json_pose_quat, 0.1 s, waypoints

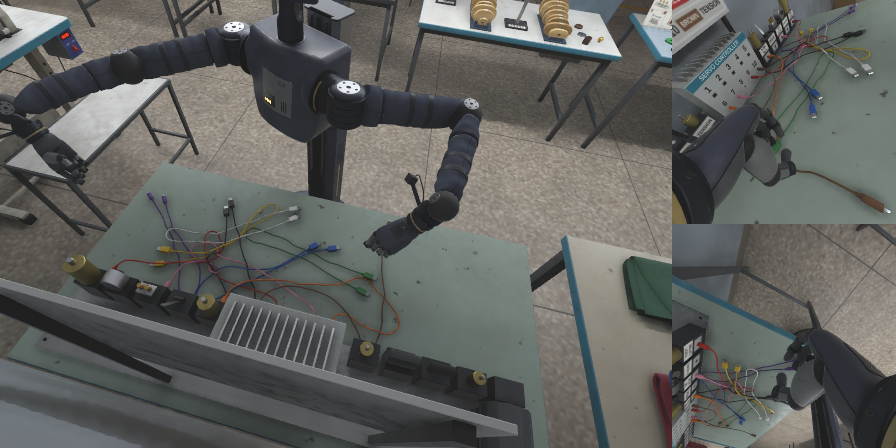R 656 -243 154, -24 91 -34, 9 -33 -94, 10, tips 18 29 107, 18 65 108, 6 43 74, -10 41 66, -22 40 59. L 220 493 95, -9 -24 -97, -93 37 -1, 11, tips 17 -29 107, 18 -65 108, 6 -44 74, -10 -40 66, -22 -39 60. Base. Camera 683 678 862, -46 -34 -82, -65 76 5
{"right": {"position": [0.656, -0.243, 0.154], "rotation": [0.570, -0.812, -0.105, 0.072], "gripper": 0.010, "thumb": [0.018, 0.029, 0.107], "index": [0.018, 0.065, 0.108], "middle": [0.006, 0.043, 0.074], "ring": [-0.010, 0.041, 0.066], "little": [-0.022, 0.040, 0.059]}, "left": {"position": [0.220, 0.493, 0.095], "rotation": [0.102, 0.559, -0.820, 0.074], "gripper": 0.011, "thumb": [0.017, -0.029, 0.107], "index": [0.018, -0.065, 0.108], "middle": [0.006, -0.044, 0.074], "ring": [-0.010, -0.040, 0.066], "little": [-0.022, -0.039, 0.060]}, "base": [0.000, 0.000, 0.000]}

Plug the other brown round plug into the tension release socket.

{"right": {"position": [0.655, -0.243, 0.153], "rotation": [0.569, -0.813, -0.104, 0.070], "gripper": 0.011, "thumb": [0.017, 0.028, 0.106], "index": [0.018, 0.066, 0.108], "middle": [0.006, 0.044, 0.074]}, "left": {"position": [0.168, 0.487, 0.084], "rotation": [0.115, 0.403, -0.906, 0.056], "thumb": [0.017, -0.028, 0.106], "index": [0.018, -0.067, 0.108], "little": [-0.022, -0.039, 0.059]}, "base": [0.000, 0.000, -0.001]}
